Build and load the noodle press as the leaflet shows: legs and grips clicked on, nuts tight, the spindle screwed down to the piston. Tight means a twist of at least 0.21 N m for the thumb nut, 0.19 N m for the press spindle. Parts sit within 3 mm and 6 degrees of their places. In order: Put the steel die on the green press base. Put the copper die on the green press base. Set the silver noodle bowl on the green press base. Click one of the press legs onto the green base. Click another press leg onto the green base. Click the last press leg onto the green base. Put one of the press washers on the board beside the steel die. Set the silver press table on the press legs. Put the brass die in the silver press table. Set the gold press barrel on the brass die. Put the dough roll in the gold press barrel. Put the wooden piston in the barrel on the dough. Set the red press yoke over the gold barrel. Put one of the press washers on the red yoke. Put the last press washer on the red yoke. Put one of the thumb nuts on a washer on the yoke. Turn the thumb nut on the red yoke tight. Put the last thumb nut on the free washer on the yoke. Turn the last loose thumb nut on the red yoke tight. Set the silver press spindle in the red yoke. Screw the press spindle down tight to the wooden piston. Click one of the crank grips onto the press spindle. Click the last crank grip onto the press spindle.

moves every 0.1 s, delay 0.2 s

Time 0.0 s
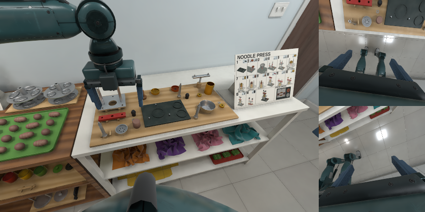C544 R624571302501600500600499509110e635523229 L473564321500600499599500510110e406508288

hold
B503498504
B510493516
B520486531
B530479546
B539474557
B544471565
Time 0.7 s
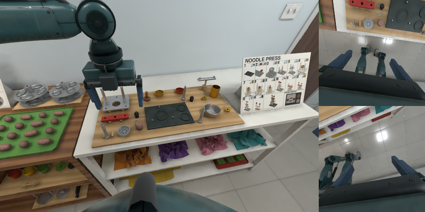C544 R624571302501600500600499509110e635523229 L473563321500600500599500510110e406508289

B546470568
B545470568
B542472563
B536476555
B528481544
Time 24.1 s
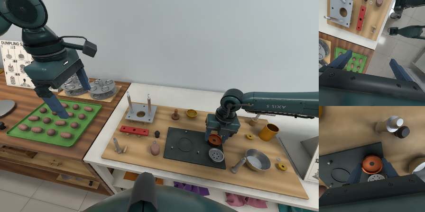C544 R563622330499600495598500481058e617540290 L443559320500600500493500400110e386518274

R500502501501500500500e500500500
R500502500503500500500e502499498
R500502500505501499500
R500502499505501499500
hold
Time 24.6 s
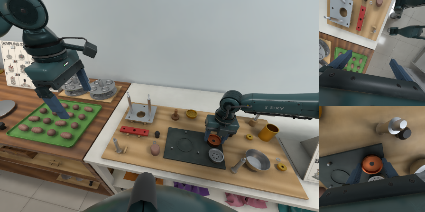C544 R563623330499600497598501481058e618540290 L443559320500600500493500400110e386519274

hold
hold
R500501500500500500514
R500501500500500500509
hold
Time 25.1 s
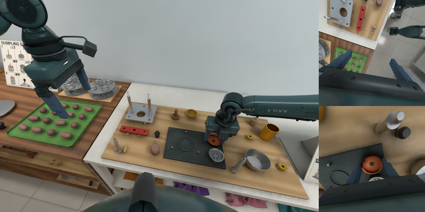C544 R563624330500600501598501481058e618540289 L443559320500600500493500400110e386518274

hold
hold
hold
R502484499501502500500
R505468497501507500500
R512465493503519499500
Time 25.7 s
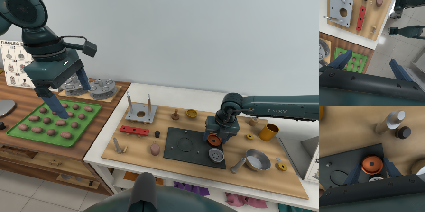C544 R563622330500600501598501480067e619539288 L443559320500600500493500400110e386518274

R520473489505530497536
R524483487506535496500
R525492486505537496500
R526498485505538495500
R526501485504538494500
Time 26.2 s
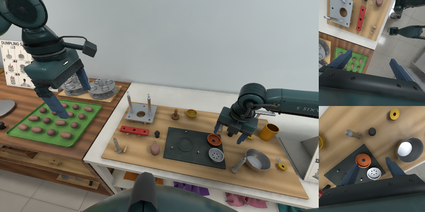C544 R573609324506599509575501433087e627536276 L443559320500600500493500400110e386518274

R526501484503537493500
R526501484503537493500e505499490
R525501484502537493500
R525501483501538493500
R525501482500538493500
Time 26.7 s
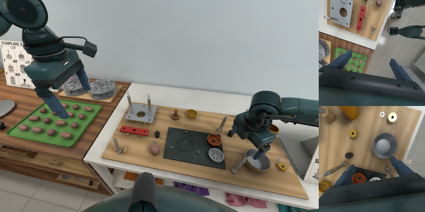C544 R587610316523597504514501401103e631537269 L443559320500600500493500400110e386519274

R524502483499536493500
R518507486498528495500
R512510491499519496500
R506508495499509498500
hold
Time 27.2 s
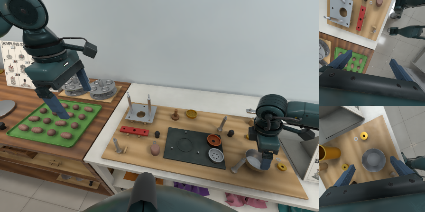C544 R597612308530595488461500408103e632538266 L443560320500600500493500400110e385519274

R500500500500500500500
hold
R500501500
R500509499
R501518499
R501521499
R500518500
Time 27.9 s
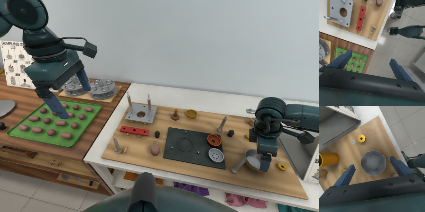C544 R598615307531594486456501410103e632539266 L443560320500600500493500400110e386519274

R500510500
R500503500
hold
R500500500500500500473
hold
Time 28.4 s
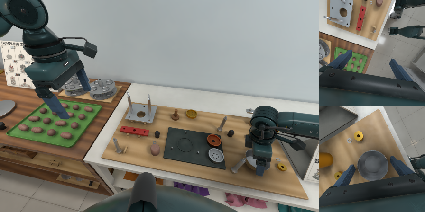C544 R598622307531594486456501410103e631540268 L443560320500600500493500400110e386519274

hold
hold
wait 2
R500499500
R500493500500500500490
R500487500
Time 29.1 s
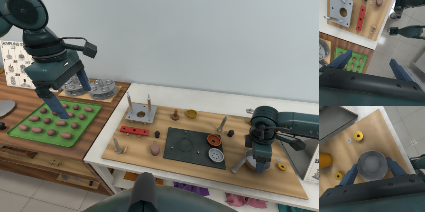C544 R598622307531594486456501410082e631540268 L443560320500600500493500400110e386519274

R500486500
R500488500
R500493500
R500497500
hold
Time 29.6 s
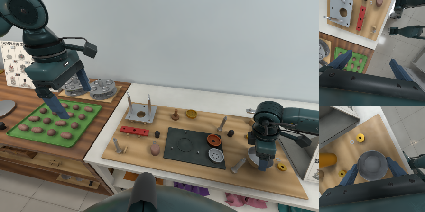C544 R598616307531594486456501410082e632539266 L443560320500600500493500400110e386519274

hold
R500483500
R499466501500499500500
R494456502500496500500
R488455504500492500500
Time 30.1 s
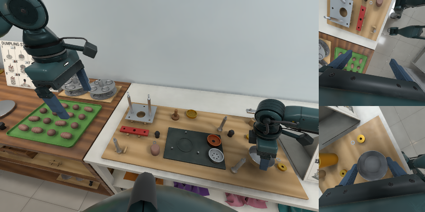C544 R598611307531594486456501410082e633538264 L443560320500600500493500400110e385519274

R475465508500483500500e493488517 Le501500500
R463479512499474499500
R456494515499469499500
R453507515500467500500
R452514515500467501500
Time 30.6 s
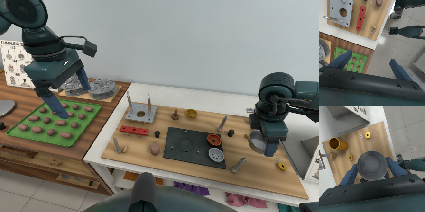C544 R586593311534594496486501401082e628532275 L443559320500600500493500400110e386518274

R452515515500468501500
R452515515500468501500e469500536
R452515515500467501500e467501533
R451515515500467501500e468501530
R451515514500468500500
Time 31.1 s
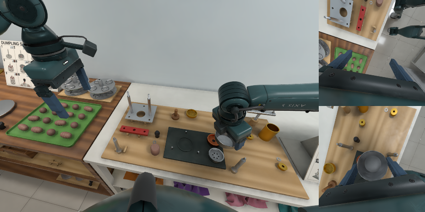C544 R560600319531594516546500411082e612532295 L443559320500600500493500400110e386518274

R451515514500468500500
R454517513500470501500
R468519510500478501500
R483520505501488501500
R494514502
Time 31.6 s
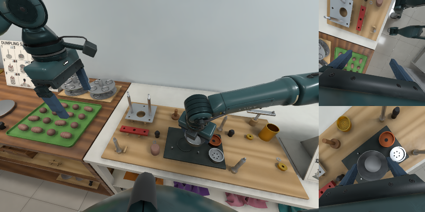C544 R534609326517594530587500450082e595536307 L443559320500600500493500400110e386518274

R498505501500499500500
R500500500
hold
hold
hold
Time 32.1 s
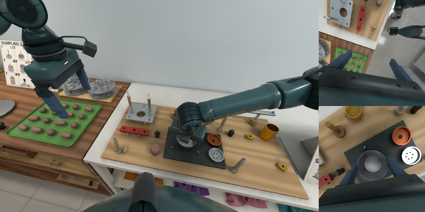C544 R532614327515594531590500457082e594538308 L443559320500600500493500400110e386518274

R500507501
R499513502
R499513501
R500509500
R500505499
R500502500
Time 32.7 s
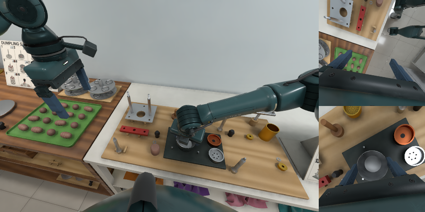C544 R531618328515594531590500457082e593541308 L443559320500600500493500400110e386518274

hold
hold
R500501500500500500514
R500501500500500500512
hold
hold
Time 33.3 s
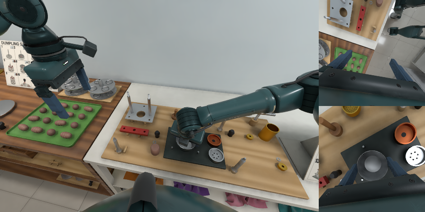C544 R531619328515594531590500457093e593541309 L443559320500600500493500400110e386518274

hold
hold
R502483500500502500500
R506466497500505500500
R516461490500516500500
R527466484500527500460
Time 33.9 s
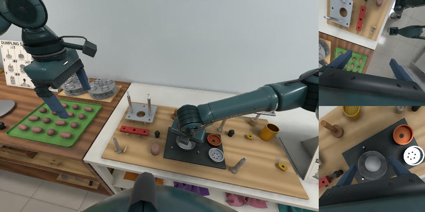C544 R533612327516594531589500454094e595537308 L443559320500600500493500400110e386518274

R535476480500534500460e520490487
R539486477500538500460e524494484
R540492475500540500460e524498482
R539494475500540499460
R539494474499540499500
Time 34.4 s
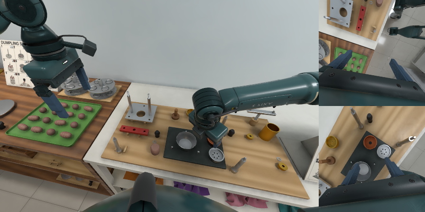C544 R548600318528594519552501414069e604532302 L443558320500600500493500400110e386518274

R538494474499540500500
R537494475500539500500
R535495476500537499500
R527501481500529499500
R517507487500520500500
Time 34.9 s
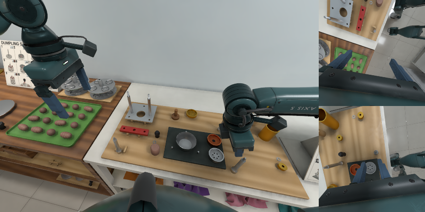C544 R569597304533594494481501402034e619534288 L443559320500600500493500400110e386518274

R508507494500510500500
hold
R500500500
hold
R500501500
R500509500499500500500
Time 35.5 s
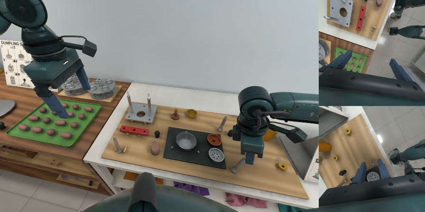C544 R575599299530594486457501410034e626535278 L443559320500600500493500400110e386518274

R501517500499500499500
R501520500e497503506
R500520500
R500519500
R500517500
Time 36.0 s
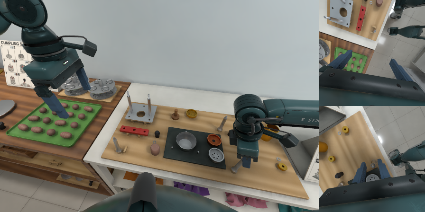C544 R575607299531594485457501410034e625537280 L443559320500600500493500400110e386518274

R500510500
R500503500
hold
R500500500500500501474
hold
R500500500500500500500
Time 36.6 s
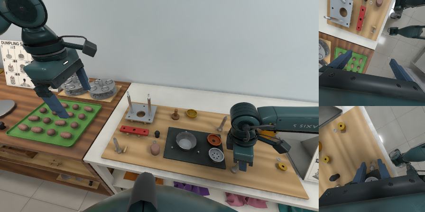C544 R575612299531594485457500410034e624539281 L443559320500600500493500400110e386518274

hold
hold
hold
R500498500
R500493500
R500487501
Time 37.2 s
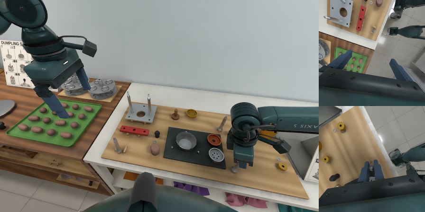C544 R575612299531594485457500410014e625539281 L443559320500600500493500400110e386518274

R500486501
R500487500
R500492500
hold
hold
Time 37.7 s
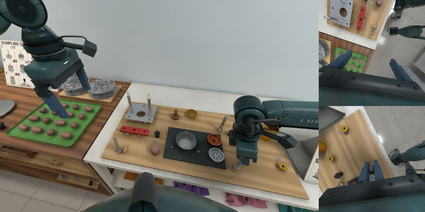C544 R575606300531594486457500410014e625537279 L443559320500600500493500400110e386518274

R491486504500496500500
R481473510500491500500
R467478518500484499500
R457491523500479499500e462491545
R451497526500477500500e455493545
